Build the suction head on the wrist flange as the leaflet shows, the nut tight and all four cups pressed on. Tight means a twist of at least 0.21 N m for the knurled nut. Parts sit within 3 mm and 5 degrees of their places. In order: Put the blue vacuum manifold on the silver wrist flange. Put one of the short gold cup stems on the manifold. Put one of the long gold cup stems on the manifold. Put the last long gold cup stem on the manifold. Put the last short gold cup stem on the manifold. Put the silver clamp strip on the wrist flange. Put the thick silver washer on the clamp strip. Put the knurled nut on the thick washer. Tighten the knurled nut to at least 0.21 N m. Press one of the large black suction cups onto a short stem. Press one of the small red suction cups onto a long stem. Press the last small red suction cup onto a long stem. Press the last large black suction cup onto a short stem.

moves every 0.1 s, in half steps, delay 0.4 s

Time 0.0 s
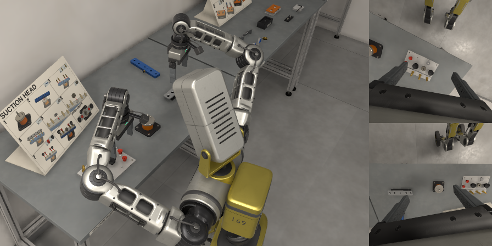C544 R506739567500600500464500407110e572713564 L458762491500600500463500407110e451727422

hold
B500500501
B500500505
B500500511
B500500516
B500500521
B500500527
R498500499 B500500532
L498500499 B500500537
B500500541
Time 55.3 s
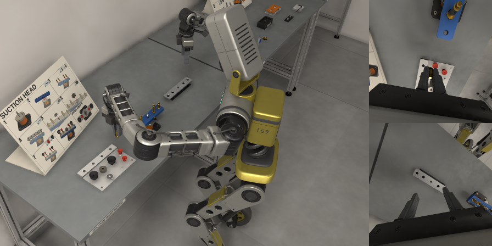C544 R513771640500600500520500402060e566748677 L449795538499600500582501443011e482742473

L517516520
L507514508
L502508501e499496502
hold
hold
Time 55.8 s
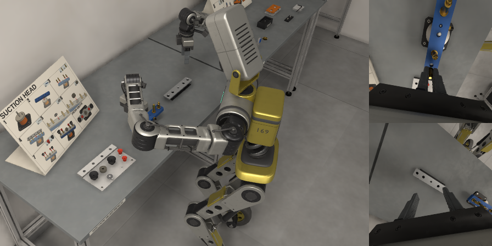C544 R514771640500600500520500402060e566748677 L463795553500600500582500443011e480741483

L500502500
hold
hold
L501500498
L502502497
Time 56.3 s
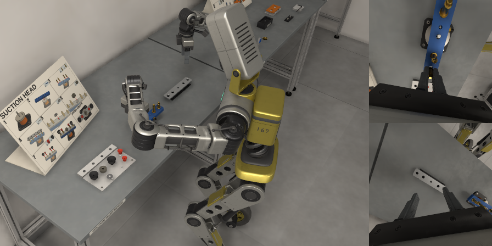C544 R513771640500600500520500402060e567747677 L463797554500600500582500443011e480741484

L502504497
L503506500
L502508501
L500510500
L500510500
L498508499
L498506499
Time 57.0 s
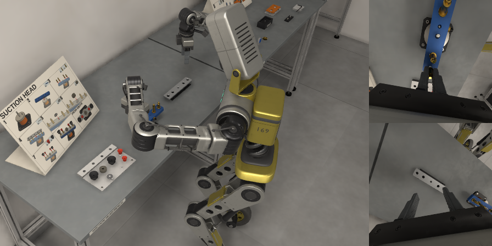C544 R513771640500600500520500402060e567747677 L464798553500600500582500443011e480742483

L498504499
L500502500
hold
hold
R500502500500510500500 L500500500500500500515
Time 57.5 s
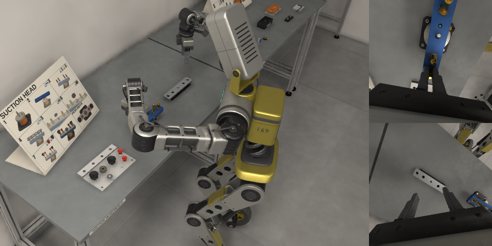C544 R513771640500600500520500402060e567747677 L464800553500600500582500443011e480743483

R498504499500522500500 L501496498
R498504499500532500500 L501470498
R497504500500536500500 L498444496500504500500
R497506500500536500500 L493442482500516500500
R494506501500538500500 L489456467500528500500
R496504499500538500500 L486476458498534499500
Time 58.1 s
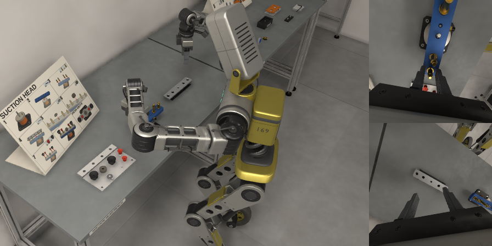C544 R513771639500600500512500401060e567748677 L464800553500600500582500443026e480743483

R496504499500536500500 L485490457498536499504
R496504499500536500500 L485500457500534500500
R496504499500538500500 L484504454500534500500
R498504499500538500500 L483506455500536500500
R497506500500536500500 L482508457500536500500e514504468
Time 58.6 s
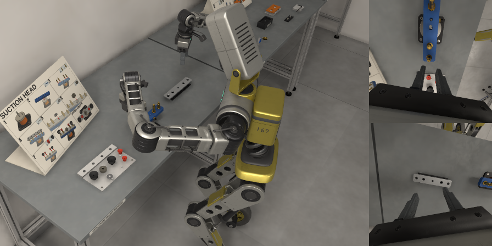C544 R512772639500600500481500402060e566748677 L462789548500600500573501432026e481739478

R497506500500536500500e500502500 L483510455500536500500
R496506499500536500500e503492500 L484510454500534500503
R496504499500536500500e503490500 L486512455500534500500
R497504500500536500504 L484516454498536499500
R497502500500536500500 L482512454500536500500
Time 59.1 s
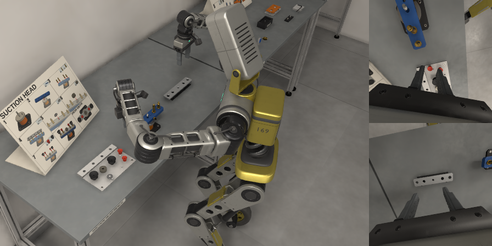C544 R511774639500600500446500416060e566749677 L457789535500600500544500410030e484741469

R496504499500538500497 L482512454500534500500
R496504499500538500500 L483514455499536502500
R497506500500536500500 L482514457499536502506
R497506500500536500500 L484512458500536500500
R496506499500536500500 L484510458500534500500
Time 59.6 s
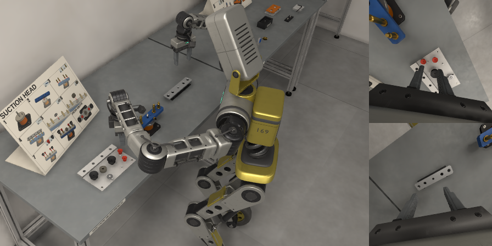C544 R510775639500600500420500439064e566748676 L453793523500600500512500401033e488744460

R496504499500536500500 L483514455500534500500
R497504500500538500500 L481516451500536500500
R497504500500538500500 L483516453500536500500
R497506500500536500500 L486514455500534500500
R497508500500536500500 L489514462499530502500
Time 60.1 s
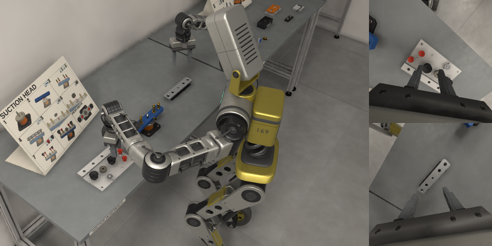C544 R509776639500600500405500470061e565748676 L448796511500600500479500402039e491747454

R496512499500536500500 L490514470499526502500
R496516502500538500500 L494518481500516500500e505500494
R497520500502538501500 L498520489498508499500
R498528499502536501500 L499514494
R501538498500536500500
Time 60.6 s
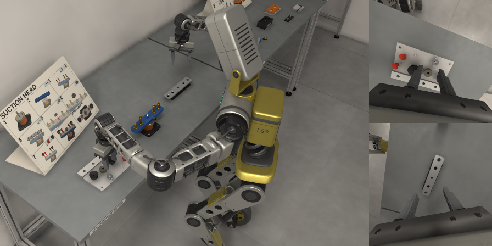C544 R509778639500600500400500505061e565748676 L444800499500600500450500414039e495749448

R500556500500536500500
R498572499500534500500
R497580498500526500500
R498576496499516502500
R500560497499508502500
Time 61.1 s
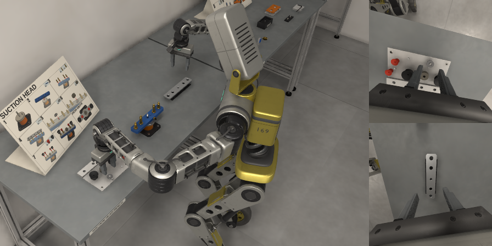C544 R508783639500600500407500536061e566750677 L443804496500600500443500418039e496750447

R499538502
R499518502
R499506502
hold
hold
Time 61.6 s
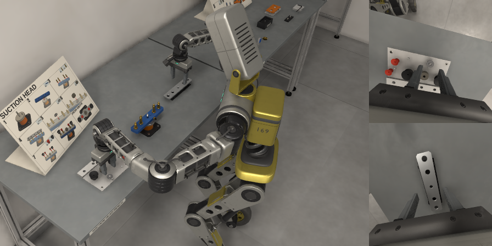C544 R508803639500600500418500557061e568755677 L443804496500600500443500418039e496750447

R500510500
R500520500
R500528500
R498530499
R498528499
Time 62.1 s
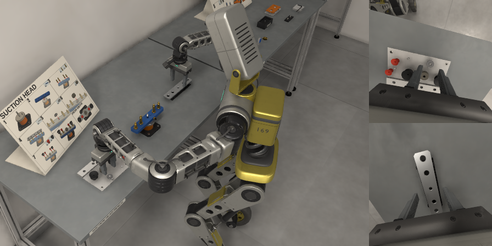C544 R507806639499600500418500557061e569756677 L443804496500600500443500418039e496750447

R498522499
R500514500
R500506500
R499502502
hold
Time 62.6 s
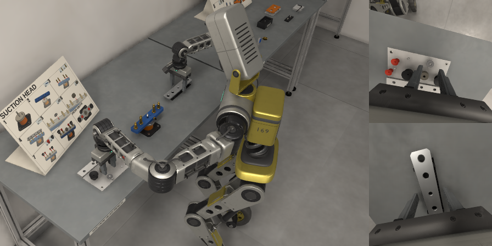C544 R507813639500600500418500557061e568757677 L443804496500600500443500418039e496750447

R500500500501500498469
hold
R500500500500500500500
hold
hold
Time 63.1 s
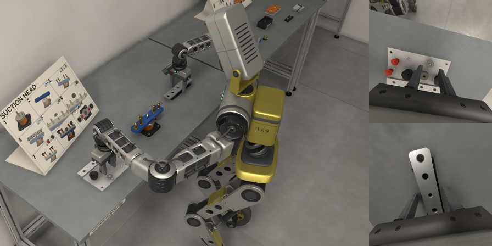C544 R507815639500600500418500557059e568758677 L443804496500600500443500418039e496750447

hold
R498468496
R496434489
R489408477e475470497 Le499500502
R485402464
R473418443
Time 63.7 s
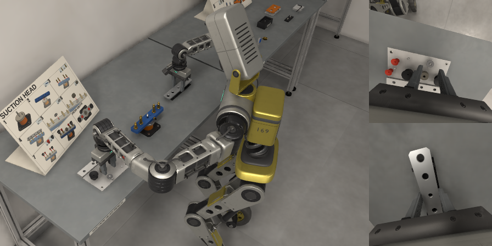C544 R507815639500600500418500557040e568758677 L443804496500600500443500418039e496750447

R463442425500498500500
R455464410
R455482400e402480450
R454494397 Le502500497
R452496400500498500500
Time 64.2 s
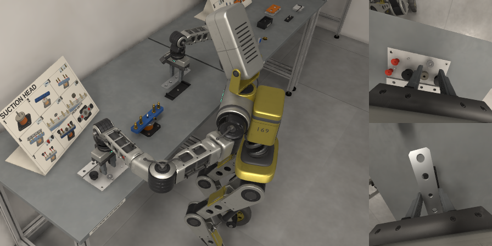C544 R503794631500600500418500557040e559752675 L443804496500600500443500418039e496750447

R452492400
R452490400
R450492399
R449496400499498502500
R457502411
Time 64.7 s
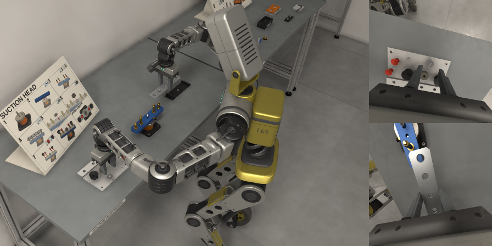C544 R491788605500600501417500556040e533747661 L443804496500600500443500418039e496750447

R466506425
R476510448
R485514469
R492512487
R496506495
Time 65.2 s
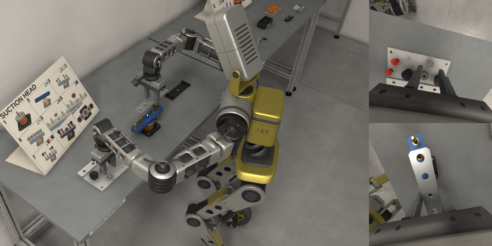C544 R479787581501600501417500555040e514745639 L443804496500600500443500418039e496750447

hold
hold
hold
R503502502
R504504501
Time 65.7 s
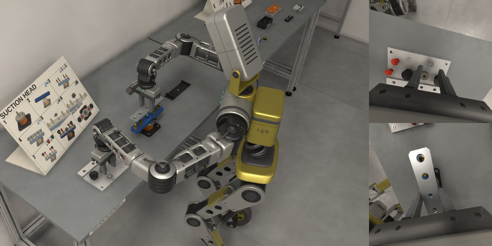C544 R474790571500600500417500555040e511746631 L443804496500600500443500418039e496750447

R503508500
R502510501
R502510501
R502512501
R500514500
R498514499
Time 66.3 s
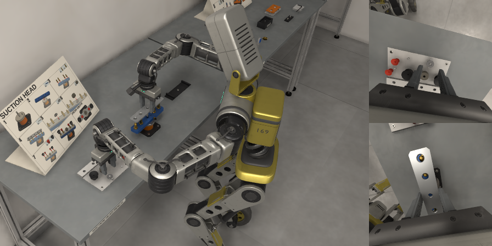C544 R474791571500600500417500555040e511746632 L443804496500600500443500418039e496750447

R500516500
R501518498
R500520500
R500520500
R502520501500504500500
